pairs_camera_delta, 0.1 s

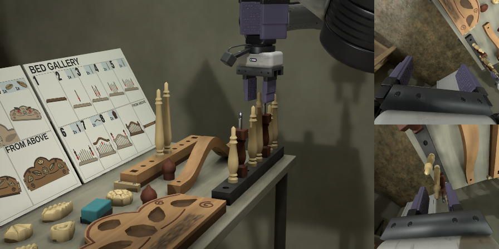R 168 -66 1352, 1 98 22, -77 -13 62, 38. L 116 -148 898, 1 98 22, -19 -22 96, 94. Base. Camera 419, -1 -98 -22

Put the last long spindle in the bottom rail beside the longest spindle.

R: position x=+0 y=+16 z=+4 rotation rx=+0.0 ry=+0.0 rz=+0.1 | L: position x=+0 y=+0 z=+0
